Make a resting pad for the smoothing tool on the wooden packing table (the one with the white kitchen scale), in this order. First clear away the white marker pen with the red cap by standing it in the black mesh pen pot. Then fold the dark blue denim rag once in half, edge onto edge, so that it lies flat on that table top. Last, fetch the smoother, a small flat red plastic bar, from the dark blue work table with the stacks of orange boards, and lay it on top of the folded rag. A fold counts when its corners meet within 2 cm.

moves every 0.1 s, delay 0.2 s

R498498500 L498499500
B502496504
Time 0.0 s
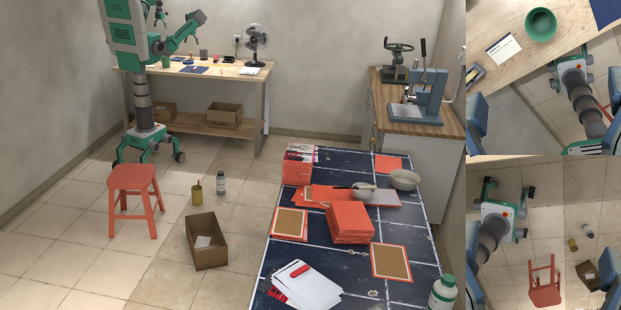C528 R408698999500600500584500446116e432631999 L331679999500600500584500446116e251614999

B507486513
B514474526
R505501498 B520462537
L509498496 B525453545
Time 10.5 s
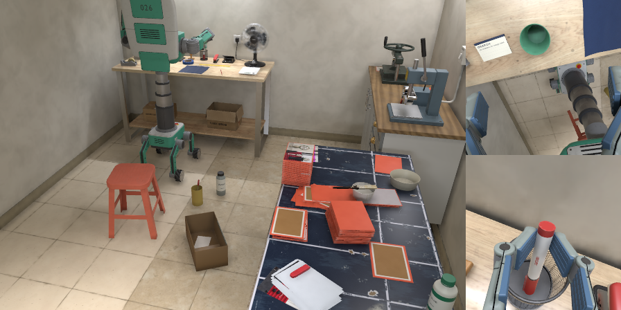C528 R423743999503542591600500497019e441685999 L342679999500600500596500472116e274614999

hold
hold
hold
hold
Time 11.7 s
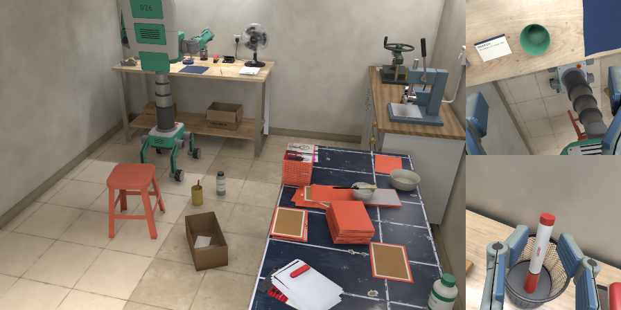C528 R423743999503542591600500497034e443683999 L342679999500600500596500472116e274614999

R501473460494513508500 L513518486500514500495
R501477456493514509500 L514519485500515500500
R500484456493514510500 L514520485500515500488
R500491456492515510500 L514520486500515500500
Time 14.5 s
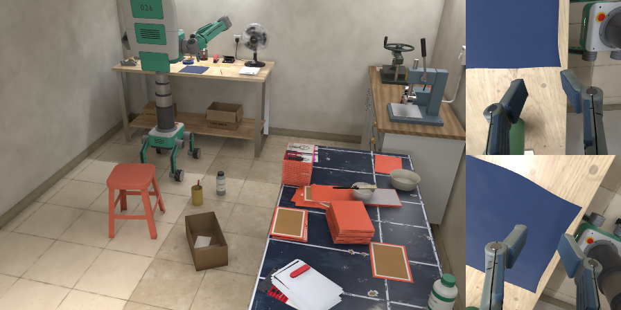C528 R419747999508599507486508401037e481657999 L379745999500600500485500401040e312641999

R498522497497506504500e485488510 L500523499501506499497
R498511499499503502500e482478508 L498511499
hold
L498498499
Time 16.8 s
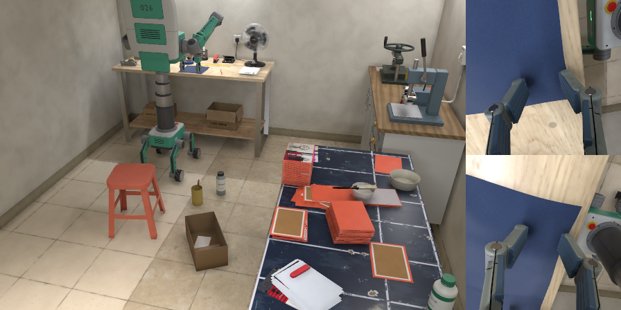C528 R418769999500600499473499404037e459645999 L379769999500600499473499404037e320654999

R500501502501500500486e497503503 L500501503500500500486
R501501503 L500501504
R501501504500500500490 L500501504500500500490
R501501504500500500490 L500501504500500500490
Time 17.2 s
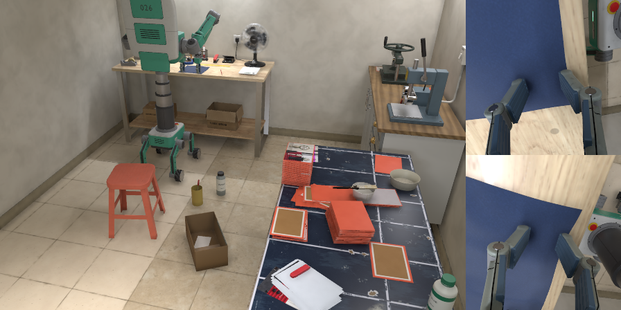C528 R418770999500600500473500404023e456644999 L380770999500600500473499404026e321655999

R501501504500500500490 L500501504500500500490
R500500503500500499494 L499501504501500500490
R500500503500500499494 L499501504501500500490
R500500503 L499501503500500500493
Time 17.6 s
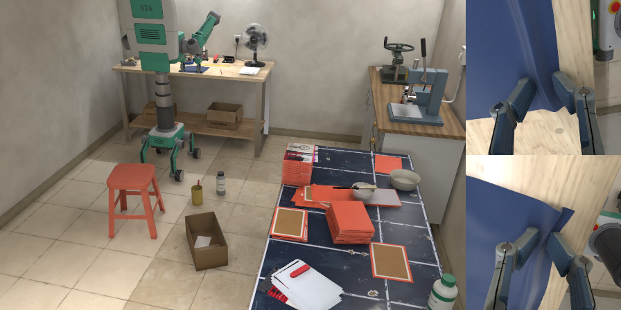C528 R419770999500600500473500404005e456645999 L380770999500600500473500404013e320656999

R500500503 L499501503500500500493
L499500502
R500500500
hold
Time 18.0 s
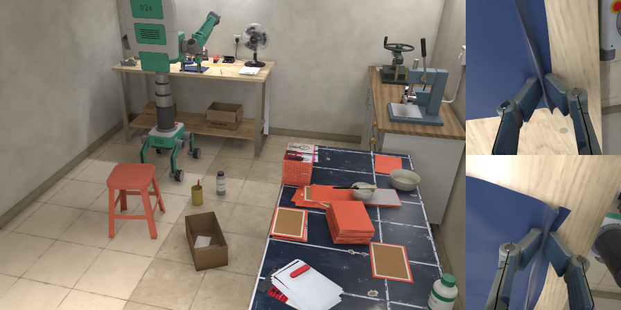C528 R419770999500600500473500404004e456645999 L381770999500600500472500404004e320657999

hold
R499488500 L499488501
R500476502 L499476503
R501467508499500500500e518493484 L501467508499500500500e484492505
R503465515497500501500 L503466514497500500500
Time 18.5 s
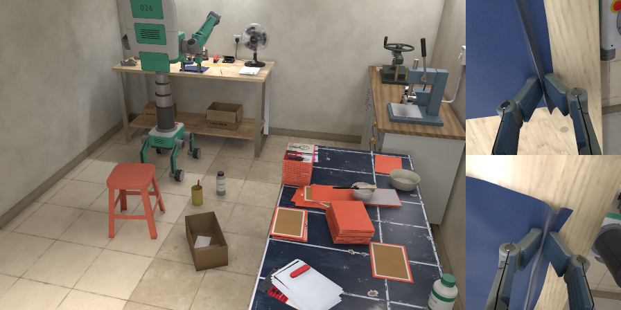C528 R419767999500600500473500404004e457643999 L381767999500600500473500404004e318654999

R506471524495500501500 L506471525495500501500
R508479531493500502500 L508479532493500502500
R509491535491500503500e508526512 L509490535491500503500
R509501535490500503500e502534520 L509501535490500503500
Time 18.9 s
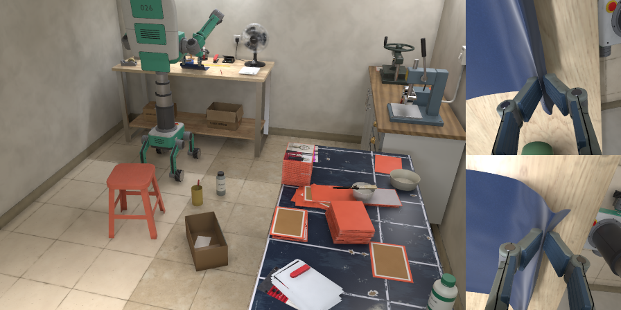C528 R421754999499600494473494404004e464644999 L383754999499600494473494404004e312655999

R509510532489500503500e495538525 L508511532489500503500
R507515529488500503500e490539526 L507516528489500503500
R505519523489500503500e488540525 L506519523489500503500
R504521518491500502500e487539522 L505521518491500502500
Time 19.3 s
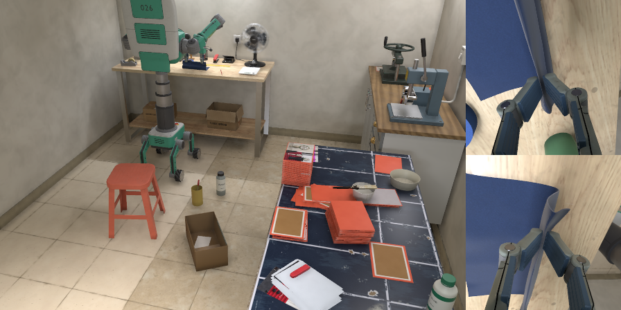C528 R426756999494597478473477406004e463659999 L388756999494597478473477406004e317672999

R503520513493500501500 L503520513493500502500
R502516509495500501518 L501516509495500501518
R500508505 L500508505
R500501503500500500540 L499501503500500500540
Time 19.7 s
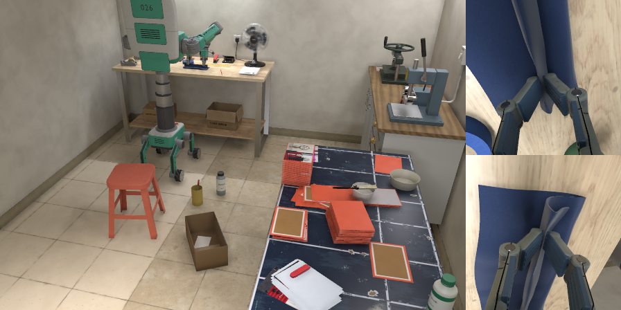C528 R428765999490593465474463411004e458672999 L390766999490593465474463411004e326689999

R500498502 L499498502
hold
R499499500 L499499500
hold
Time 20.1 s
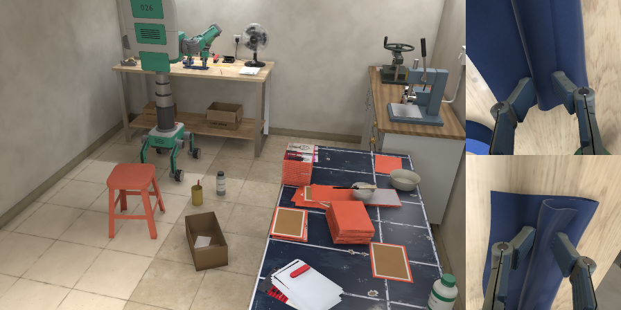C528 R429767999490593464475462411044e457674999 L391767999490593463474462411044e327691999

hold
hold
hold
L497498498
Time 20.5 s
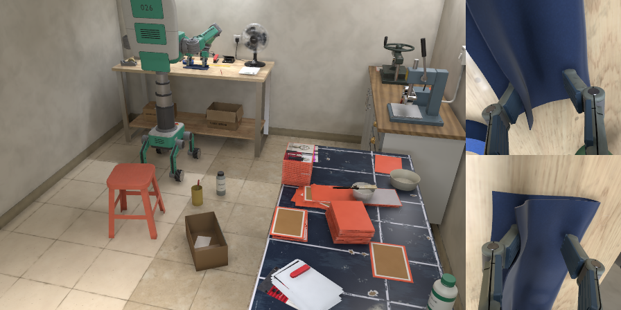C528 R429767999490593464475462411044e457674999 L391767999490593464474462411044e328691999

hold
L497498498
hold
hold
hold
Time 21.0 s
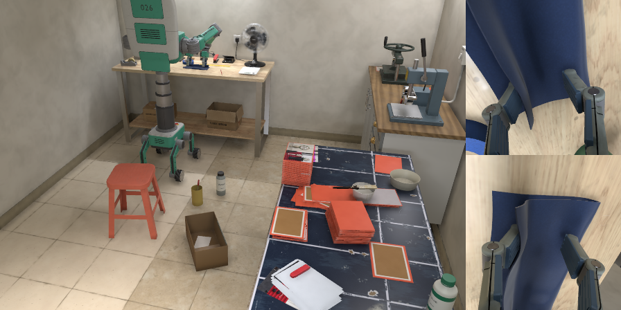C528 R429767999490593464475462411044e457674999 L390767999490593464474462411044e327691999

R500486503501497500500 L499486502501498500500
R501473507501493501503 L500473506502496500503
R502461509502489501503e497488498 L498461509503494501500
R503457506504485502508e501484495 L494457508503492501508
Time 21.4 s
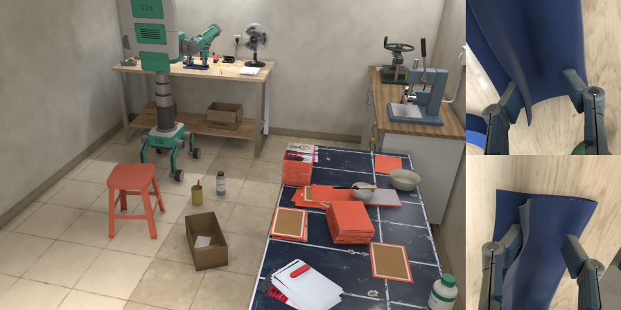C528 R429762999491593464480463409044e457671999 L391762999491593465477464410044e327687999

R504461498504483502500e505481492 L487461502504491500500
R502469489504482502515e509481489 L479469495504491500511
R501476483504481503500 L475475491504490501500
R501479480504481503506 L473479488504490501507e466471507
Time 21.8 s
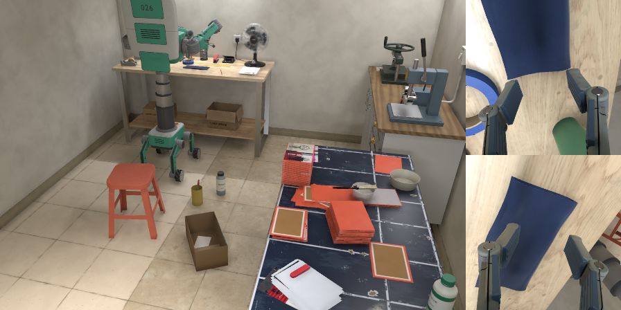C528 R431746999496595468503468405059e460661999 L386746999494595469489469406059e317672999

R502480479504482502500 L472481487504490501500
R501481479504482502507 L472481487504490501506
R501481479503482503500 L472481487504491501500
R501481479503482503507e515492483 L473481487504491501507
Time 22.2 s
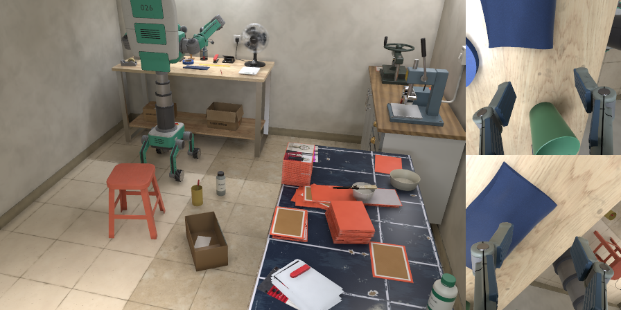C528 R432738999501597474531475408073e466653999 L375738999497597475504475403072e302657999

R501481479504482502500e516493482 L473481488504490501500
R501481479504482502507 L472481488504490501507
R501480480504482503500 L472481488504491501500
R501480480504482503506 L472481487504491501506
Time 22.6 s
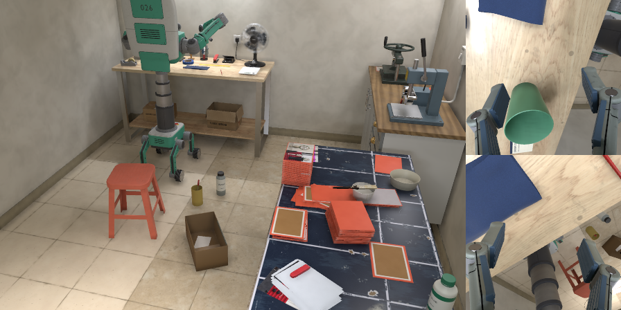C528 R433730999503598481556482419087e473648999 L363730999499598482519482403086e289644999

R501481479503482502500 L473481487504490501500e474481488
R501481479503481502507 L473481487504490501507
R501481479504482502500 L472481488504491501500
R501481479504482503507e515500479 L472481488504491501507
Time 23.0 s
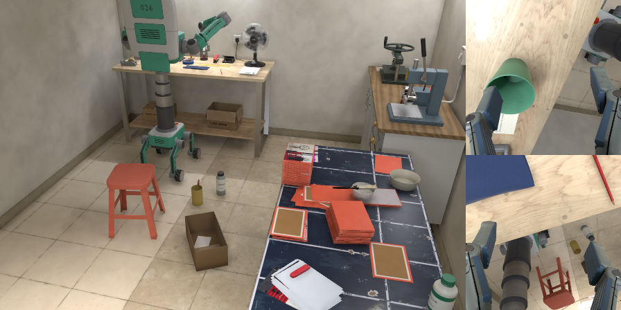C528 R434723999504599488577489438100e480644999 L352723999501599488533489406100e277634999

R501481479503482503500e515503479 L473481487504491501500
R501481480503482502506e514503479 L473481488504490501506
R501482480504482502500 L474482488504491501500
R500483482504484502500 L475483489504492501503
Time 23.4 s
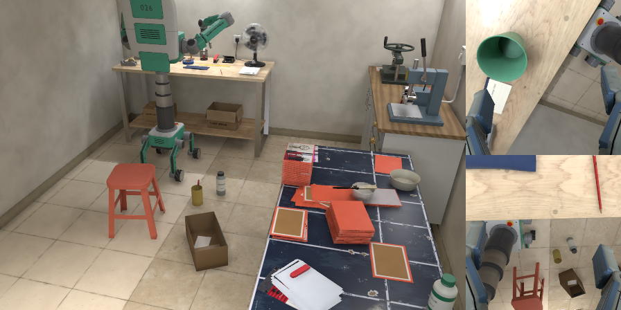C528 R434715999502600495592496461113e486644999 L340715999501600495546495412113e265625999

R500486485502488502503 L480486491503493501500
R500490490501491501500 L487490494501495501500
R500495496 L493495497
R499498499500499500500
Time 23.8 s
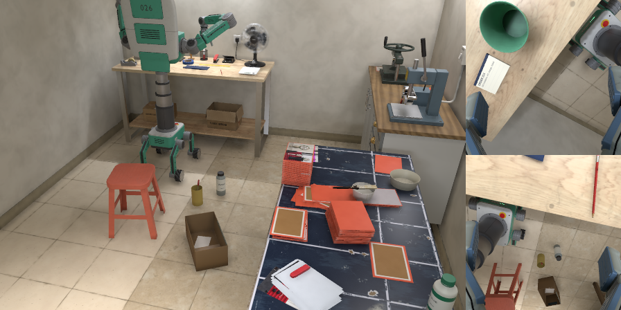C528 R435709999500600500598500480116e490645999 L332709999500600500555499417116e258620999

L499499500500500500500
hold
L499499499
B497500496
B492500490
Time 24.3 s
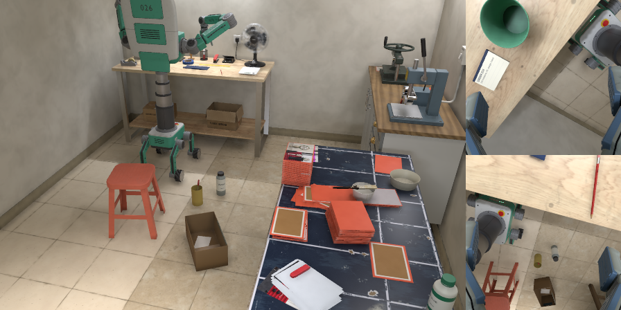C528 R435709999500600500598500481116e491645999 L331709999500600499556499417116e258620999

B486500484
B480500477
B474501469
B469502463
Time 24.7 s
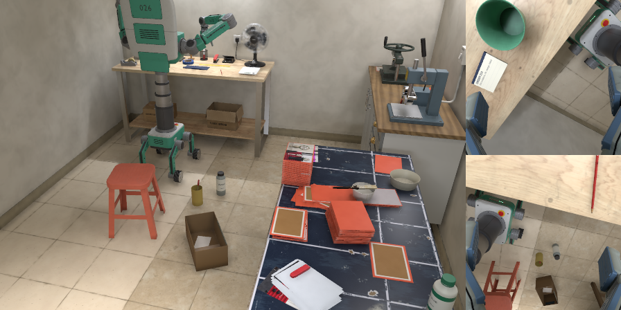C528 R436709999500600500597500477116e489645999 L334709999500600499553499415116e260620999

B463502457
B458502451
B454502445
B450503440
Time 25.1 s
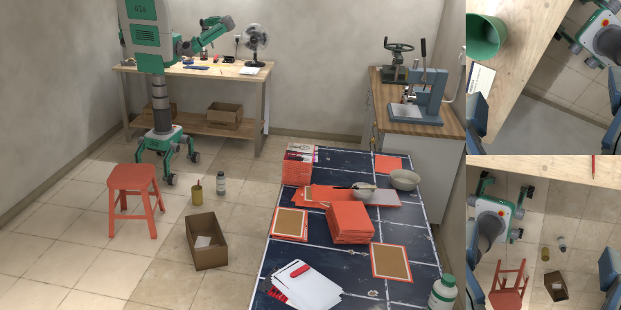C528 R439709999500600500594500466116e483645999 L341709999500600499542499409116e265620999

B446503436
B442504431
B439505427
B436505424
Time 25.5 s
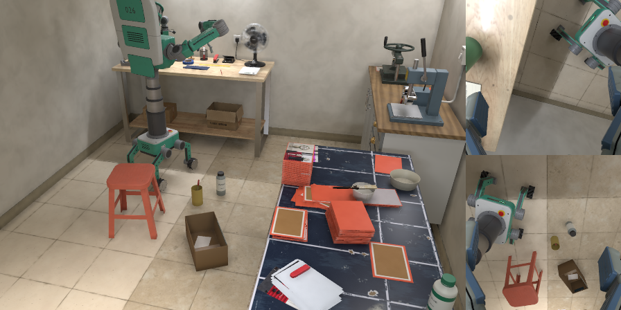C528 R437709999500600500586500449116e465645999 L350709999500600499525499403116e272620999

B434505421
B432505419
B431505418
B430505417
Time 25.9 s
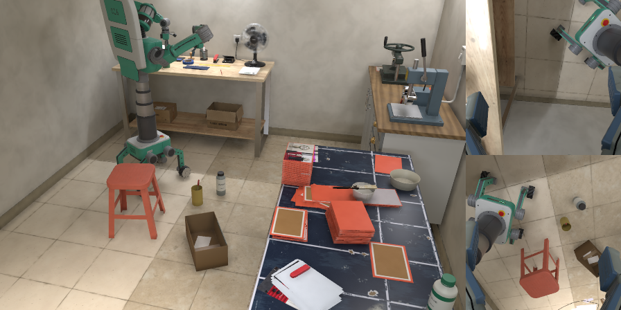C528 R424709999500600500572500430116e431645957 L354709999499600499501499400116e279620999

B429506416
B429506416
B430506417
B431506418
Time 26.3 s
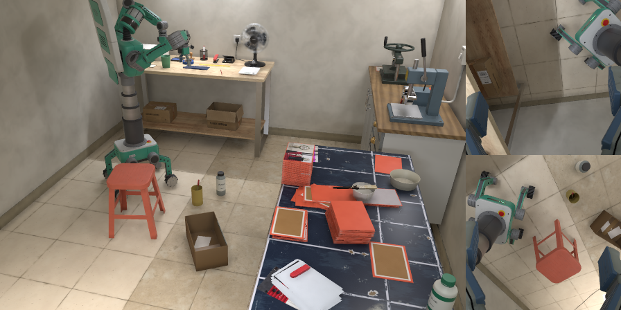C528 R399709999500600500552500414116e383645912 L351709999499600500476499403116e282620999

B433506420
B435505422
B438504425
B441504430
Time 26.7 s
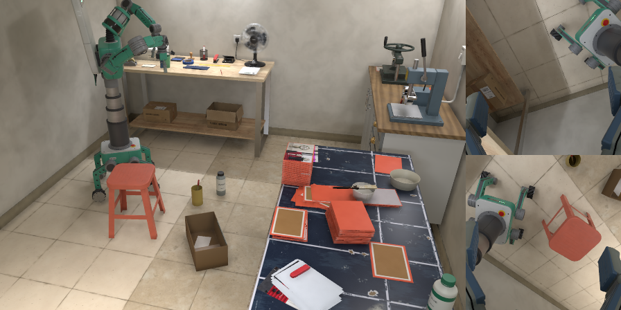C528 R363709962500600500529500404116e326645881 L340709999499600500453499412116e283620999

B444504434
B447503437
B452503442
B457503448
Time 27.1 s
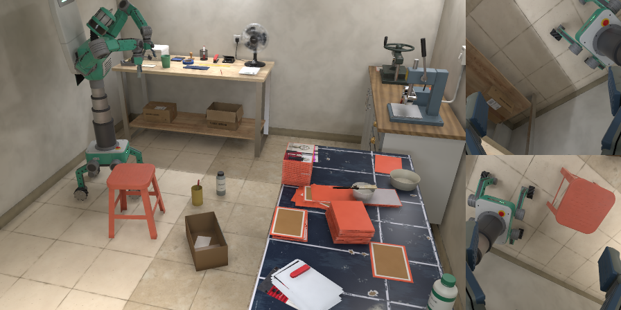C528 R326709937500600500508500400116e275645866 L326709999499600500435499424116e281620999

B462502454
B466501460
B471501467
B477501473
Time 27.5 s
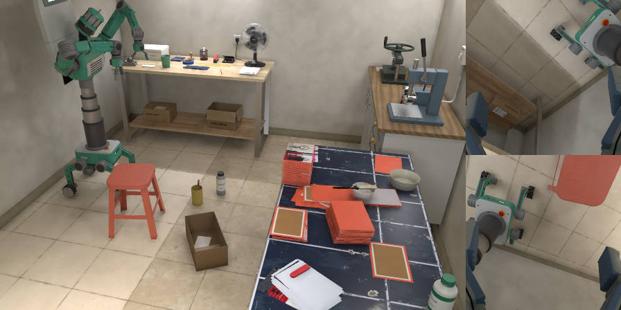C528 R296709925500600500493500400116e237645862 L313709999499600500424499435116e279620999

B483500480
B489500487
B495500494
B499498498
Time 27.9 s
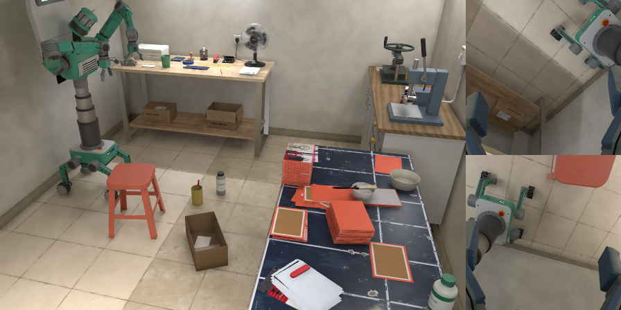C528 R280709921500600500485500401116e220645862 L306709999499600500420499440116e277620999

B501494500
B501489501
B501483501
B501477501
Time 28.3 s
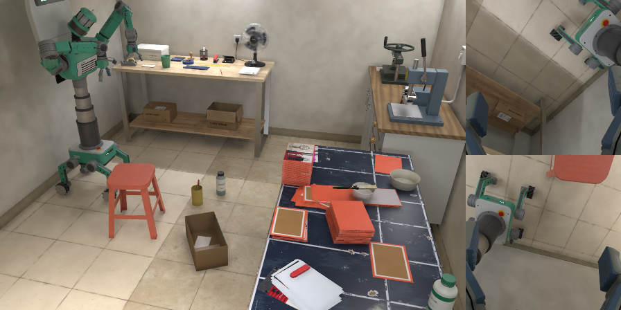C528 R280709920500600499485499401116e219645860 L305709999499600500419499441116e276620999

B501471501
B501466501
B501462500
B501458501
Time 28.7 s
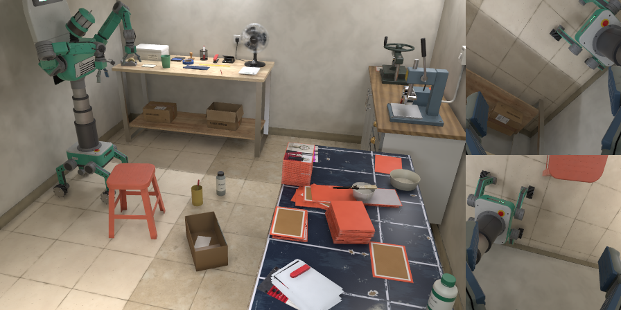C528 R278709909500600499485499401116e216645848 L303709999499600499419499441116e274620999

B501453501
B501449501
B502445501
B502441501
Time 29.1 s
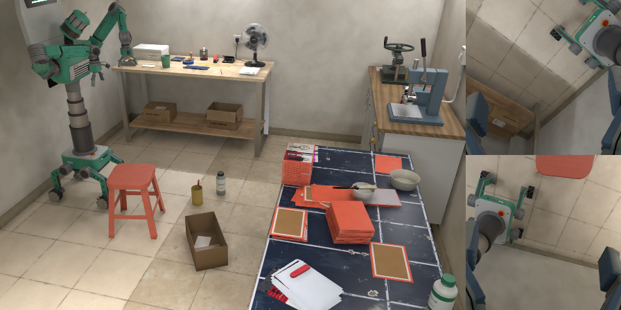C528 R274709890500600500485499401116e212645828 L299709995499600500420499441116e269620999

B502438502
B502435502
B502433501
B502431501
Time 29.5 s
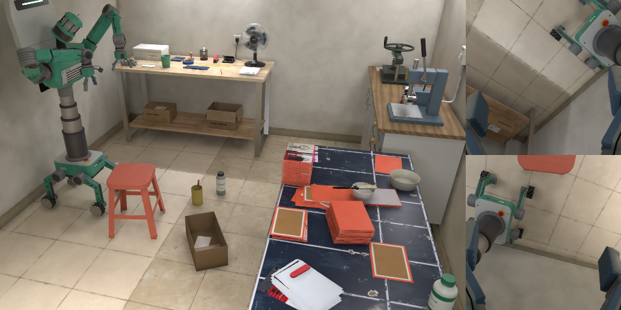C528 R269709865500600500486500401116e208645802 L293709970499600500420499440116e263620999

B502429502
B502427502
B502426502
B503426502
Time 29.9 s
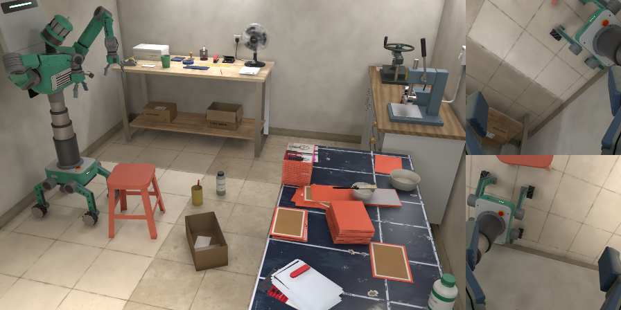C528 R263709835500600500486500401116e202645772 L287709941499600500420499440116e257620999

B503426502
B502427501
B502427501
B502429502
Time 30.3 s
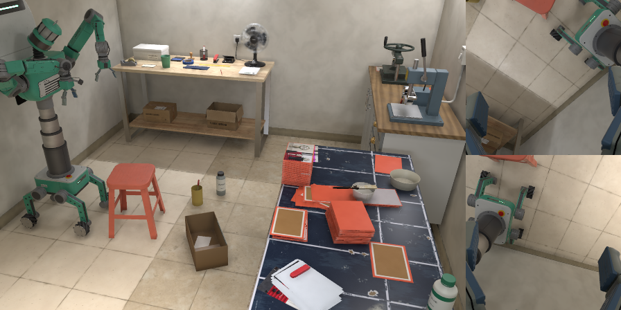C528 R257709804500600500487500401116e197645740 L281709909499600500421499439116e250620977

B502430502
B502432501
B502435501
B502438502
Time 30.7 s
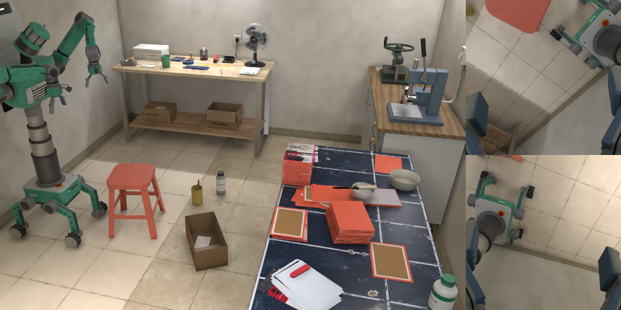C528 R252709773500600500487500401116e192645710 L275709879499600500421499439116e244620947

B502441502
B502444501
B502448501
B501452501
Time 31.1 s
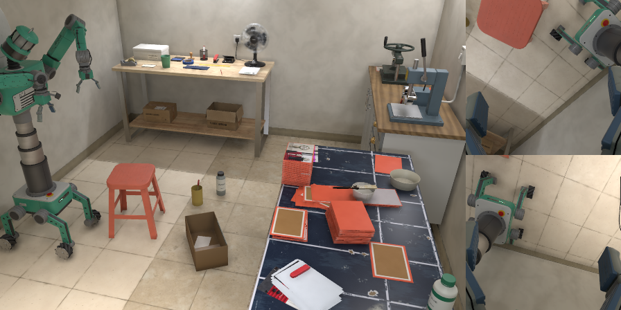C528 R247709747500600500488500401116e188645685 L270709852499600500421499439116e239620922

B501456501
B501461501
B501466501
B501472500
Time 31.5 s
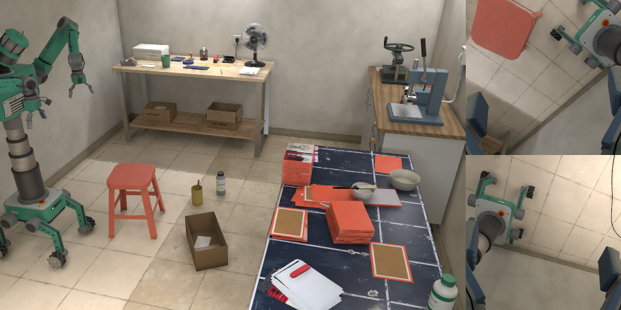C528 R243709727500600500488500401116e185645666 L266709833499600500421499438116e235620903

B501477500
B501482501
B500487501
B500493500
